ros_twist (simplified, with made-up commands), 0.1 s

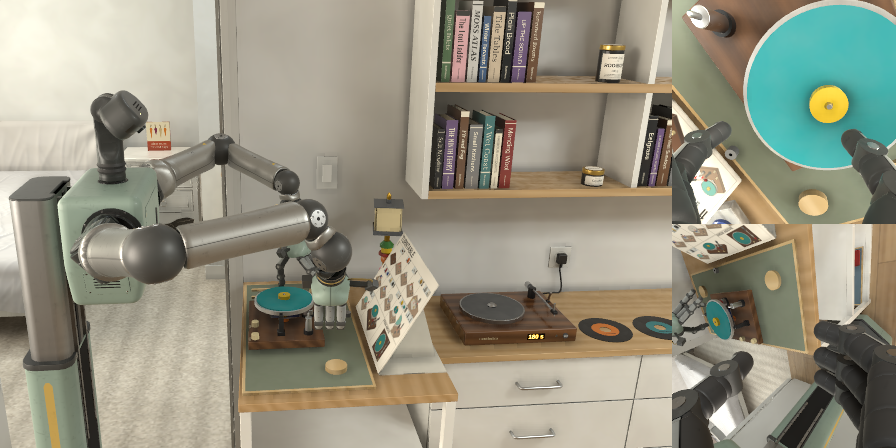R 539 -285 336, 7 61 -79, -9 -78 -61, 50, tips 0 -35 145, 23 33 147, 0 33 147, -23 33 146. L 516 283 148, 7 -11 -99, -79 61 -12, 93, tips 0 59 145, 23 -102 130, 0 -52 146, -23 -103 129. Base. Camera 367 -1552 954, 13 94 -32, 99 -14 2

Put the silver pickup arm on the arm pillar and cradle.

right_twist: {linear: {x: 0.000, y: 0.000, z: 0.000}, angular: {x: 0.00, y: 0.00, z: 0.00}}
right_gripper: {position: 0.050}
right_thumb: {thumb_x: 0.000, thumb_y: 0.000, thumb_z: 0.000}
right_index: {index_x: 0.000, index_y: 0.000, index_z: 0.000}
right_middle: {middle_x: 0.000, middle_y: 0.000, middle_z: 0.000}
right_ring: {ring_x: 0.000, ring_y: 0.000, ring_z: 0.000}
left_twist: {linear: {x: -0.036, y: 0.240, z: 0.004}, angular: {x: -0.23, y: 0.07, z: 0.87}}
left_gripper: {position: 0.076}
left_thumb: {thumb_x: 0.000, thumb_y: -0.023, thumb_z: 0.000}
left_index: {index_x: 0.000, index_y: 0.000, index_z: 0.000}
left_middle: {middle_x: 0.000, middle_y: 0.038, middle_z: -0.041}
left_ring: {ring_x: 0.000, ring_y: 0.000, ring_z: 0.000}
cmd_vel: {linear: {x: 0.000, y: 0.000}, angular: {z: 0.00}}
